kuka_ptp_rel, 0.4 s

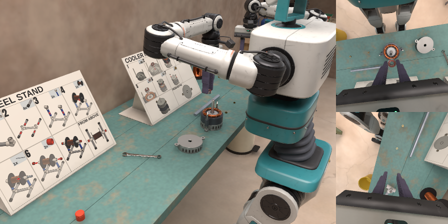R joints 122 85 -106 123 -78 102 -63, 330 -379 179, -1 0 -100, 98 21 -1, 34. L joints 100 14 -87 110 101 -91 99, 335 -4 160, 0 -1 -100, -4 100 -1, 31. Torso joints 376. Base. Camera -172 991 618, 51 -73 -45, -82 -58 0

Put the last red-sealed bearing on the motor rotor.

R: PTP_REL {A1 0.05, A2 0.05, A3 0.03, A4 0.03, A5 0.03, A6 0.05, A7 -0.01}
L: PTP_REL {A1 0.21, A2 -0.54, A3 -0.52, A4 2.68, A5 -0.15, A6 0.94, A7 3.07}
L: GRIP(27.1)
